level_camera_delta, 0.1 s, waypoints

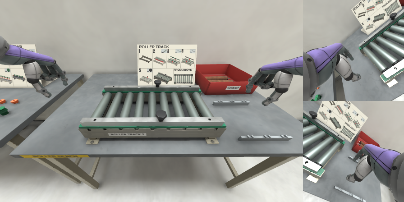R 357 199 278, 0 100 0, 0 0 100, 36, tips 15 12 124, 15 82 126, 7 44 74, -10 41 66. L -322 179 295, 1 100 0, -10 0 -100, 37, tips 15 -11 124, 15 -83 125, 7 -44 74, -10 -40 66. Base. Head 0 39. Camera 1201, 0 63 78, 100 0 0

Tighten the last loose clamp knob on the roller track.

R500500500500501500501t500499500i500500499m500500500r500500500 L467500482499490501501t500501500i500500500m500500499r500500500 B500500500 E500499
